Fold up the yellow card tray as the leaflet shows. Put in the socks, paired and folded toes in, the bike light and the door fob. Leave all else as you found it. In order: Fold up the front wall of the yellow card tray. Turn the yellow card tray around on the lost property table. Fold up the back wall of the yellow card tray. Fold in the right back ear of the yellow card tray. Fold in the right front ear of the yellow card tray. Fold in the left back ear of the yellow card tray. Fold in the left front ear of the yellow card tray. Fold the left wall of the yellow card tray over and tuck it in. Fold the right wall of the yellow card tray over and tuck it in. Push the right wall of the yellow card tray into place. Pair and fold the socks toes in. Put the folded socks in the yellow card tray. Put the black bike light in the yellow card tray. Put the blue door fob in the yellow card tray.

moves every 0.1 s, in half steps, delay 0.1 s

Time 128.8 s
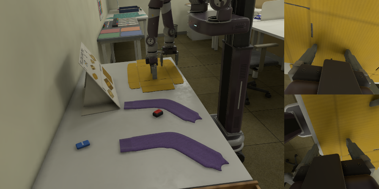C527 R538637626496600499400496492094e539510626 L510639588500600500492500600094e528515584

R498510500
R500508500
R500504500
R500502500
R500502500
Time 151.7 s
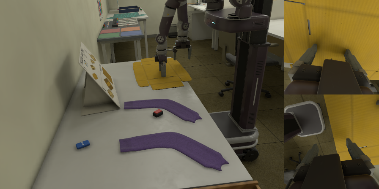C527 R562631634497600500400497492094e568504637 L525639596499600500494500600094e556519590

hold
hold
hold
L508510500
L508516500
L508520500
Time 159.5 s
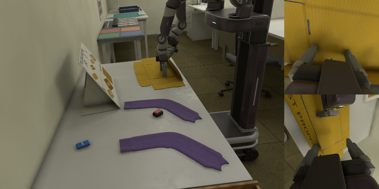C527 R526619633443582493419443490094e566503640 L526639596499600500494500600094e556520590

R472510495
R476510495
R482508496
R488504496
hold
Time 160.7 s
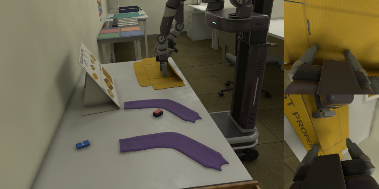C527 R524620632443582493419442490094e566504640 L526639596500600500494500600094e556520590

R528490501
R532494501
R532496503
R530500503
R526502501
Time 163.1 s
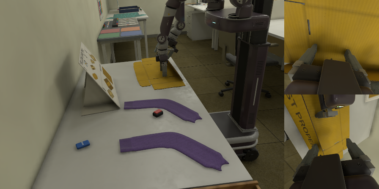C527 R523621632444582493418443490094e565505641 L526639596499600500494500600094e556520590

R472524497
R478524497
R482522498
R486520498
hold
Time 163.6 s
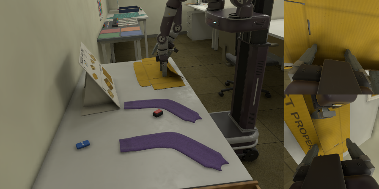C527 R521624632445583493418444490093e563508641 L526639596499600500494500600094e556520590

L508528498
hold
R490512500
hold
hold
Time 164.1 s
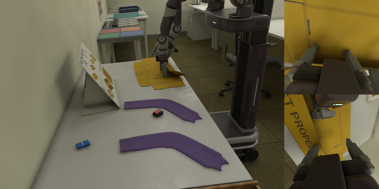C527 R520624632445583493418444490094e563509641 L526639596499600500494500600094e556520590

hold
hold
hold
hold
R500500500500502506500
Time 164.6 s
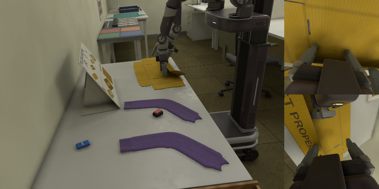C527 R520625632445583493418444490094e562509641 L526639596499600500494500600094e556520590

R506492502
R516486502500500506500
R524482503 L508526498
R534482503
R538484505
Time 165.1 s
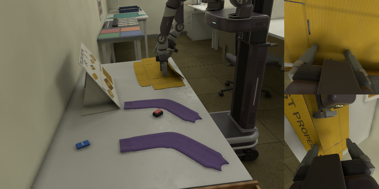C527 R525620632442581493419442490094e566505640 L526639596500600500494500600094e556520590

R540490505
R538496505
R534500505
R528502505
R516502502
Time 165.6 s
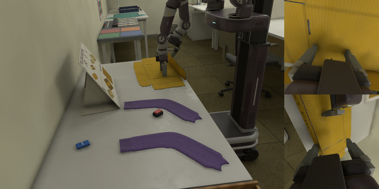C527 R534619634442581493420441490094e569503638 L526639596500600500494500600094e556520590

hold
hold
hold
R500504500500500498500 L508508498
R502506500500500494500 L508488496
R504506500502500492500 L506464496
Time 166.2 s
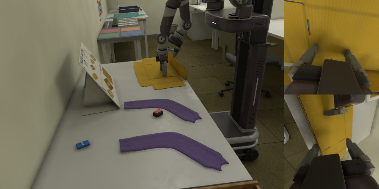C527 R535620634444582493418443490094e569503638 L527639596501600500494500600094e556519590

R508506500502500492496 L502444496
R512508502502500490500 L502438496
R510508502500500488500 L500440494
R510510500500500488500 L498446492
R510510500502500488497 L500452486
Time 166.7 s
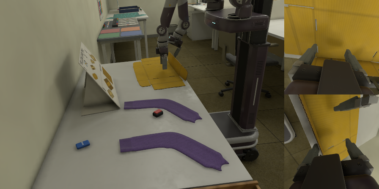C527 R537622634452587494413451489090e568502639 L526624595500600500495500600094e559505589

R510512500502500486500 L503456472
R510512500502500486500 L505458454500498500500
R510510498502500486500 L506460438
R510510496502500486491 L506464426
R510512496500500486500 L508468416498498498500
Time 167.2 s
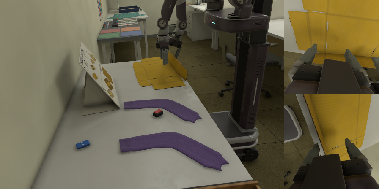C527 R539625633463593496408463488078e567502639 L527613582500600501494499600094e562496579

R510512498500500486491 L514474412
R510512496502500484500 L518480414
R510512494502500484492 L522486421
R510512494502500486500 L522490429
R508510494502500488492 L526494435
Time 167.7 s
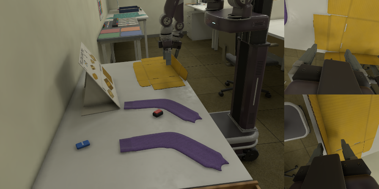C527 R541628632476597497404476488061e565504639 L531609560500600500493500600094e565491566

R508512494502500488500 L526496441
R508510494500500488494 L523496443
R508508494500500490500 L521496449
R508506494500500490495 L519496452
R508506494500500492500 L517498458
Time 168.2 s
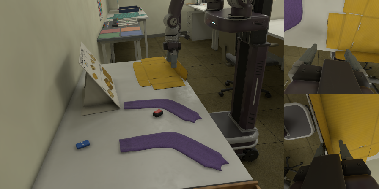C527 R543631630487599498402487488042e562505637 L536608544500600500493500600094e569490556

R504506496500500494500 L515498464
R504504498500500496500 L511498478
hold
hold
L500498502500500500500
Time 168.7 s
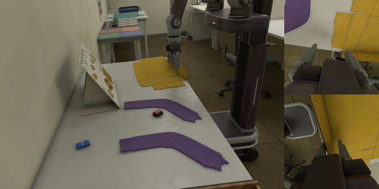C527 R544632629489599499401489488042e561506636 L538608540501600500493500600094e570490553

hold
L502498502
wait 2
R502498504
R504498506 L504498504
hold
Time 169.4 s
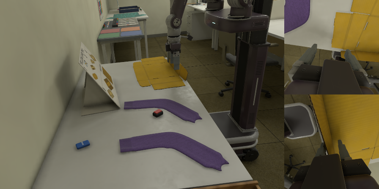C527 R544632630489599498401489488042e561506636 L537608540501600500493500600094e570490553

hold
hold
R504498502500500498493
R506498502500500494484
R506498502502500492500
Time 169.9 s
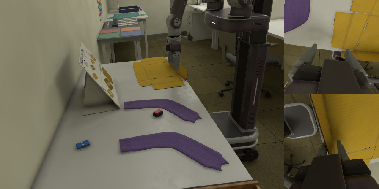C527 R544632630492600499401492488026e560506636 L538608540501600500493500600094e570490553

R506498502502500492493
R506498502500500492500
R506500502500500494500
hold
hold
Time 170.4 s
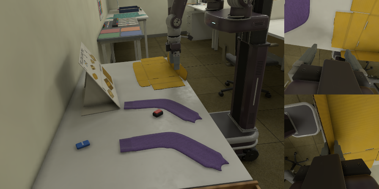C527 R545632630497600500401497488019e556505635 L538608540501600500493500600094e570490553

hold
R502498502500500500481
hold
hold
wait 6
R502500498498504496500
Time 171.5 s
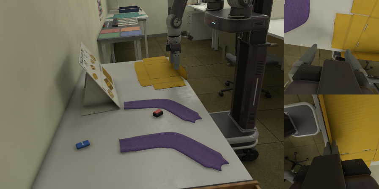C527 R545631630497600500401497488007e556505635 L538608540501600500493500600094e570490553

R502500498500508492500
R504500496500514494500
R502500490502518496500
R508500484502520498500e512504488 Le506508502
R513500480502524498500e518504486
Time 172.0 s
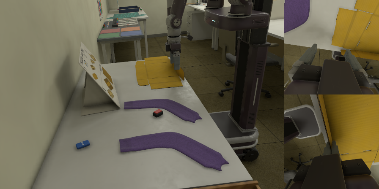C527 R546631628500600499400500498007e555505633 L538607540501600500493500600094e569489552

R517498480502526498500e520504485
R513498478502526498500e514504482
R509498476502528500500e515502480 Le494498498
R509498476500528500500e513502480
R509498476500528500500
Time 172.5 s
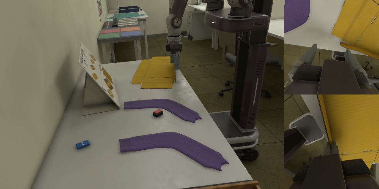C527 R549631622500600500403500524007e559505628 L538608540501600500493500600094e570490553

R509496476500530500500
R507496474500532500500
R505498472500532500500
R503500472500532500500
R501500472500534500500
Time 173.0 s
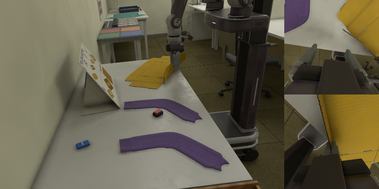C527 R550631615500600500412500548007e562506624 L538608540501600500493500600094e570490553

R499500472500534500500
R497500472500534500500
R495500472498536500500
R491500470498536500500
R487500470498536500500
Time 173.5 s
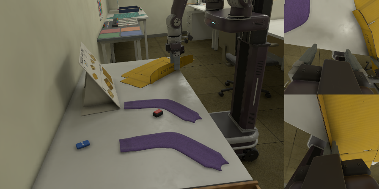C527 R548631607501600501432500574007e564508620 L538608540501600500493500600094e570490553

R485500470498538502500
R483500472498538502500
R481500473498538502500
R481498475498538502500
R479498475498538502500
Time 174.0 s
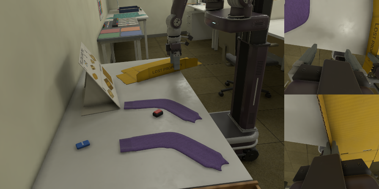C527 R544631600501600501462499592007e565511618 L538608540501600500493500600094e570490553

R475498475498538502500
R473498479498538502500
R470498483496538504500
R470498487496538502500
R468498487496538502500
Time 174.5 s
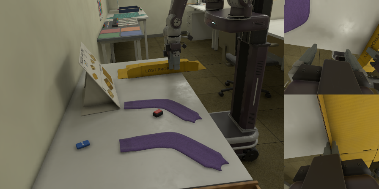C527 R536631594501600500496500600007e563515618 L538608540501600500493500600094e570490553

R468500487498538502500
R468498489498538504500
R468498493496538504500
R468498497496538504500
R468500501498536502500
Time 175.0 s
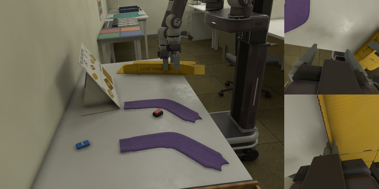C527 R527631591500600498535502594007e561519620 L538608540501600500493500600094e570490553

R468500503498536504500
R466500505498536504500
R468500507498536504500
R470500509498536504500
R470498509498534504500
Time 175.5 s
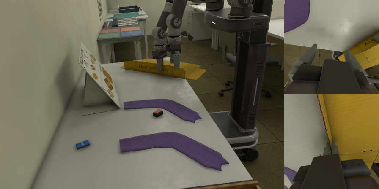C527 R519631592499600497561503579007e558524623 L538608540501600500493500600094e570490553

R472498511500534504500
R472498511500532504500
R472498513500532504500
R474498515500530504500
R478500517500530504500
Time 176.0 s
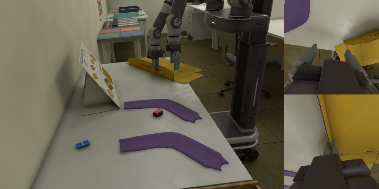C527 R512631595497600497582504557007e556527626 L538608540501600500493500600094e570490553

R480500517500528504500
R481500520500528504500
R481500520500528504500
R481500520500526504500
R485498520502524504500
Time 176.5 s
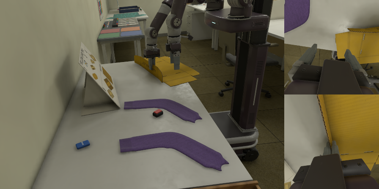C527 R506631600494600497595507532007e554528629 L538608540501600500493500600094e570490553

R487498520502524504500
R487498520500522502500
R487498520500520502500
R490498518502520502500
R494498516502518502500
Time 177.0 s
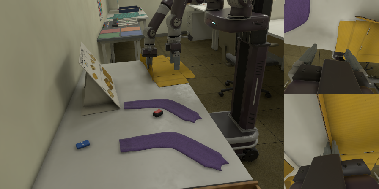C527 R502631605492600499599508512007e553529631 L538608540501600500493500600094e570490553

R498498510
hold
hold
R500498502500500502540 L504500508500506500500
R500498502500500502540 L510504514500512502500
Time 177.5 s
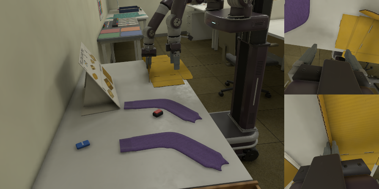C527 R502631606492600499599508508007e553528631 L538608540501600500494500600094e570490553

R502498502500500502540 L514506518498514504500
R502494504502500500540 L513506520498516504500
R502478504502500500540 L513506522498518504500
R502460504500500500518 L515508524498520504500
R504446504 L515508526498522504500
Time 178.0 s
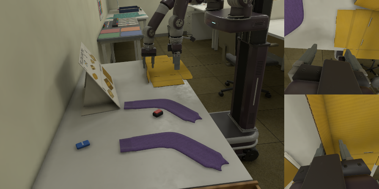C527 R501627606492600499599508508060e553525631 L541610546497600499510502599094e570489556

R506444506500500500505 L517510528500522504500
R506450508 L517510528500524504500
R506462510500500500503 L517510530498524504500
R508478512500492498500 L517510530498526504500
R508490514502482498500 L517512532498526504500
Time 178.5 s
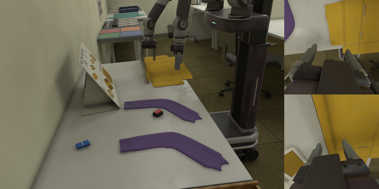C527 R502617607491600499599509509068e554513633 L545613552494600498529503596094e570490559

R510496516502476498500 L517512534498528504500
R511498520502474496505e498494504 L517512536498528506500e511512522
R515500524502474496500 L519512535498528506500
R517500528502472496503 L521510535496528506500
R517498528502470498500 L519508535494528508500
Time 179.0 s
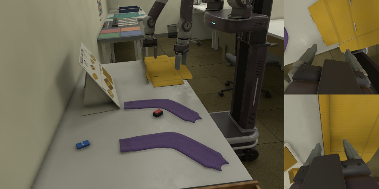C527 R506617613494600499594506533076e554510635 L550617561488599498554508583094e572492565

R519500531502470496503e496494506 L517508536492528508500e525512533
R521498533502470496500e498484514 L517510534492528508500e527514533
R525498535502470496503 L519510535494530508500
R521498533502470496500 L517510534492530508500
R519500529502468496503 L515510534492528508500
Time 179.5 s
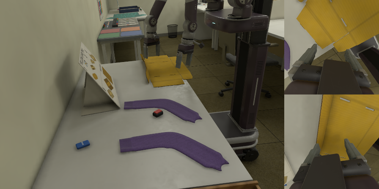C527 R510617620497600500583503556082e553506639 L554620569481598495572517568094e575495573

R515500526502468498500 L515510534492528508500
R517500526502468498500 L515510534494528508500
R519500525500468498500 L515510534494528508500
R519500525500468498500 L515510534492528508500
R519502525502468500500 L515512534492528508500
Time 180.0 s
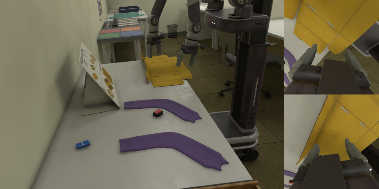C527 R515617627499600500561500580085e553503642 L558623579472596494586528543094e575499582

R517504524502470500504 L513514536494528506500
R517508522500470500500 L511512536494526506500
R515508520500468500500 L509510536494524508500
R516510518500468500500 L509512536494524508500
R516512518500470500500 L509514536494524508500
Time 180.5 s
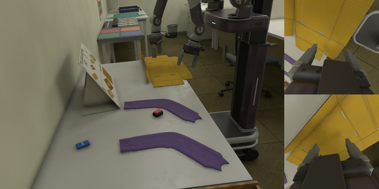C527 R519619632499600500538500593089e553502644 L560627587465594495591535522094e576504593

R514514516500472500500 L507514536494520506500
R512516516502472500503 L505516536496516508500
R510516516502472500500 L501520538498510510500
R510516514500474500500 L501524540498504510500
R508516512500476500500 L499524540500502510500
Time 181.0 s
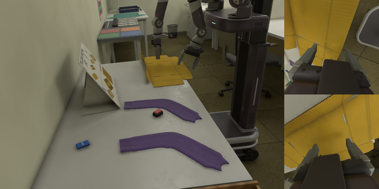C527 R522624636499600500512500599092e551504646 L561632597458591496590542507094e579512605

R506518510500476500500 L497522538500500510500
R504518508500478500500 L497522534500500510500
R502520506500480500500 L497522528500500508500
R502528504 L500514516
R504534504 L500504506500500502500
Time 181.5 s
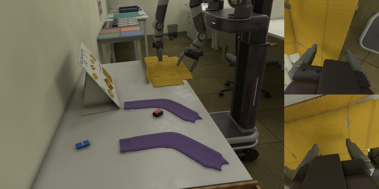C527 R522629639499600500493500600092e550509647 L560638605451587495587550507094e583519614

R504540502
R502538502
R502524500
R502506500
hold
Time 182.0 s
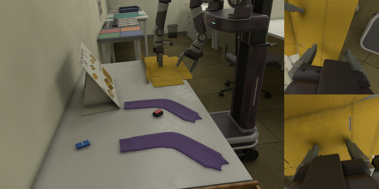C527 R523638639500600500493500600092e548516647 L560638606450587495586550507094e583519614

hold
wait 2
R500498498 L502498498
L500498496
R502498498
R502498498
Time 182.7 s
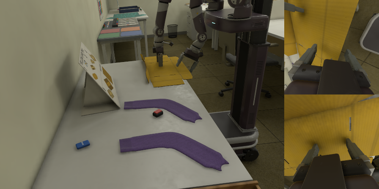C527 R523638639499600500493500600092e548516647 L560638605450587495586550507094e583519614

hold
hold
R502504500
R502512500
R502518500 L502500500
R502516500
